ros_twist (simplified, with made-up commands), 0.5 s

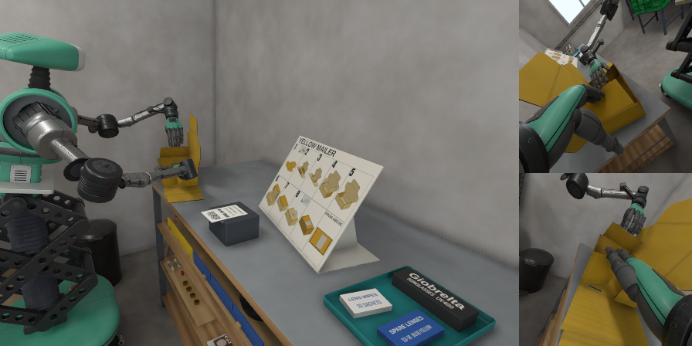R 496 -136 794, -1 49 -87, 26 84 47, 29, tips 55 104 74, 27 143 96, 5 153 102, -18 145 98, -39 121 87. L 560 98 915, -3 -10 -99, 21 97 -11, 96, tips 15 12 123, 21 -106 124, 4 -105 125, -12 -107 121, -28 -104 102. Base. Camera 114 -1310 1224, 54 79 -29, 83 -56 4

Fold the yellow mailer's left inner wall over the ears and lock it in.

right_twist: {linear: {x: 0.001, y: 0.001, z: 0.001}, angular: {x: 0.00, y: 0.00, z: 0.00}}
right_gripper: {position: 0.030}
right_thumb: {thumb_x: -0.002, thumb_y: -0.001, thumb_z: 0.001}
right_index: {index_x: 0.000, index_y: 0.000, index_z: 0.000}
right_middle: {middle_x: 0.000, middle_y: 0.000, middle_z: 0.000}
right_ring: {ring_x: 0.000, ring_y: 0.000, ring_z: 0.000}
right_little: {little_x: -0.002, little_y: 0.000, little_z: -0.001}
left_twist: {linear: {x: -0.007, y: -0.023, z: -0.029}, angular: {x: 0.02, y: 0.00, z: 0.00}}
left_gripper: {position: 0.096}
left_thumb: {thumb_x: 0.000, thumb_y: 0.000, thumb_z: 0.000}
left_index: {index_x: 0.000, index_y: 0.001, index_z: 0.002}
left_middle: {middle_x: 0.000, middle_y: -0.002, middle_z: 0.001}
left_ring: {ring_x: 0.000, ring_y: 0.000, ring_z: 0.000}
left_little: {little_x: 0.000, little_y: 0.000, little_z: 0.000}
cmd_vel: {linear: {x: 0.000, y: 0.000}, angular: {z: 0.000}}
